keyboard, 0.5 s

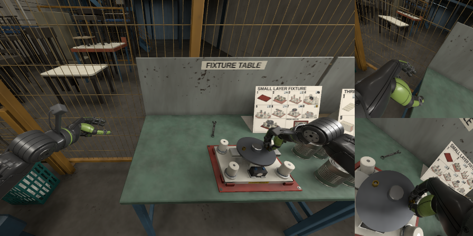R 409 444 381, 0 100 0, 8 0 100, 3, tips 15 39 124, 24 55 125, 5 58 125, -9 40 59, -21 40 53. L -304 350 408, 61 57 55, 67 -1 -74, 63, tips 15 -8 124, 24 -86 126, 6 -86 125, -10 -40 66, -21 -39 59. Base. Camera 584, 0 59 80, 100 0 0

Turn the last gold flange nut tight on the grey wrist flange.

R> a1 w2 e41 z4 thumb -2 -18 6 index 2 10 3 middle 0 12 3 little -1 0 0 L> a1 f1 w1
